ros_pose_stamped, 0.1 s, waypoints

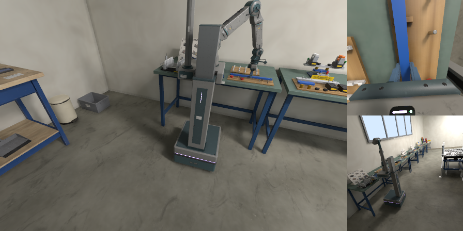R 317 -381 31, 0 0 -100, -100 8 0, 24. Base. Camera -1295 -133 569, 78 26 -57, 31 -95 0
pose: {position: {x: 0.3170, y: -0.3812, z: 0.0310}, orientation: {x: -0.677, y: 0.736, z: 0.000, w: 0.000}}
gripper: {position: 0.0238}
base: {forward: 0.0000, left: 0.0000, turn_left: 0.000}

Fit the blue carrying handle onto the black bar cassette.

pose: {position: {x: 0.3162, y: -0.3829, z: 0.1223}, orientation: {x: -0.682, y: 0.731, z: 0.000, w: 0.002}}
gripper: {position: 0.0000}
base: {forward: 0.0000, left: 0.0002, turn_left: 0.000}
